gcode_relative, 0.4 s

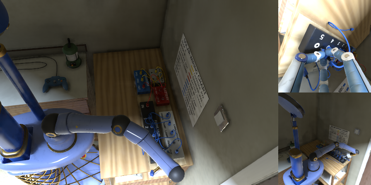R 573 -141 876, -9 64 -76, -3 76 65, 5, tips 0 -7 144, 12 4 146, -12 3 146. Base. Camera 350 -536 2098, 12 55 -83, 99 -15 4

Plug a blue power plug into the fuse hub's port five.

G91 G1 X0.2 Y-0.3 Z-5.0 A-0.2 B-0.2 C-0.5 S14.7
